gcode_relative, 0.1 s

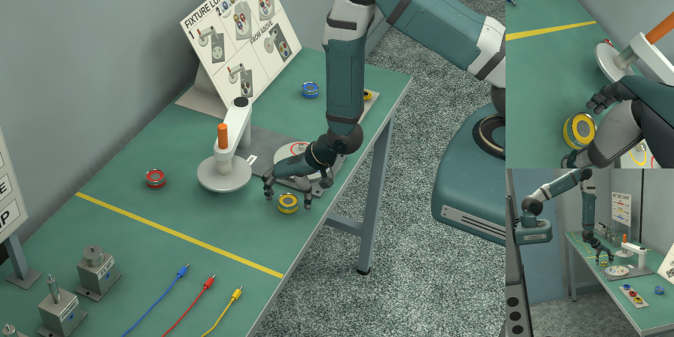R 478 75 881, 0 0 -100, 99 14 0, 76, tips 15 1 124, 21 92 126, 4 94 126. Base. Camera -50 1098 1989, 39 -64 -66, -86 -52 -1

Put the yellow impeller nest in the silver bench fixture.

G91 G1 X0.2 Y-0.1 Z-0.9 A0.0 B0.0 C0.0 S63.5
M100 (thumb) 0.0 1.9 0.1
M100 (middle) 0.0 1.8 0.0
